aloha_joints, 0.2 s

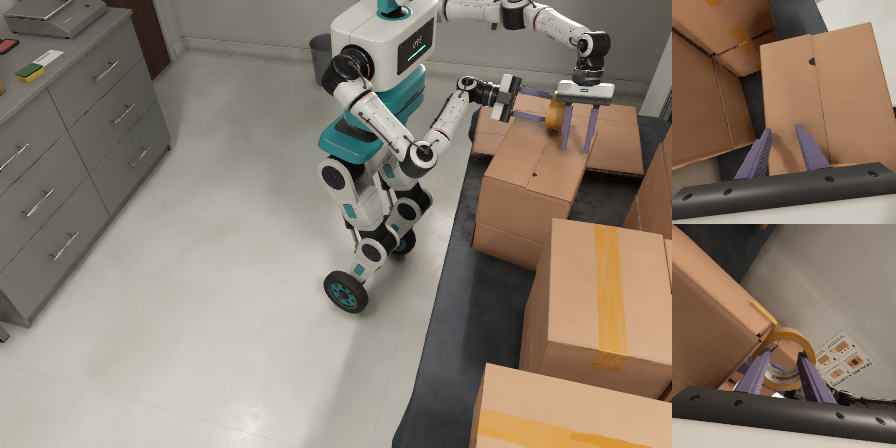R joints 57 8 -81 108 -30 -89 133, 561 58 332, 99 10 1, -6 56 82, 49. L joints 102 -2 -97 34 -67 77 -48, 651 -27 300, 17 -33 -93, -98 -15 -13, 44. Torso joints 355. Base. Camera 861 -1326 1248, -44 54 -71, 81 58 -6
[1.784, -0.027, -1.692, 0.589, -1.174, 1.340, -0.840, 0.35, 0.995, 0.136, -1.417, 1.892, -0.532, -1.547, 2.313, 0.38, 0.355, 0.000, 0.000, 0.000]

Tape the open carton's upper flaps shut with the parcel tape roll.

[1.773, -0.033, -1.697, 0.582, -1.179, 1.333, -0.844, 0.35, 0.995, 0.136, -1.418, 1.888, -0.528, -1.546, 2.311, 0.63, 0.355, 0.000, 0.000, 0.000]
